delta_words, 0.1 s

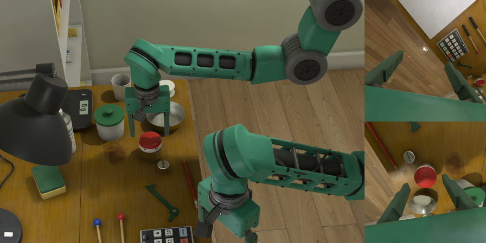R -98 1121 1147, 0 100 0, -100 0 -6, 78. L 71 952 675, 0 100 0, -65 0 76, 104. Base. Camera 1205, -1 69 73, 100 1 0

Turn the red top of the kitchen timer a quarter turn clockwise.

R down 3 tipaway 0 B500500500
